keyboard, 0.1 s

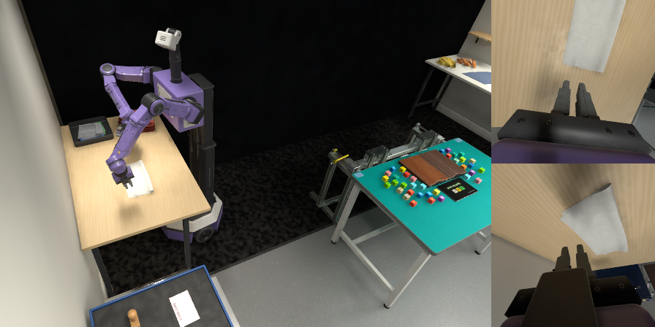R -630 1280 1554, -12 89 -45, 99 14 1, 16. L -524 1281 1255, 8 96 25, 86 -19 47, 16. Base. Camera 2219, 5 65 76, 100 -8 0

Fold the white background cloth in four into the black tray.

R> d3 r1 s4 i1 e3 L> d3 r5 s2 k1 j1
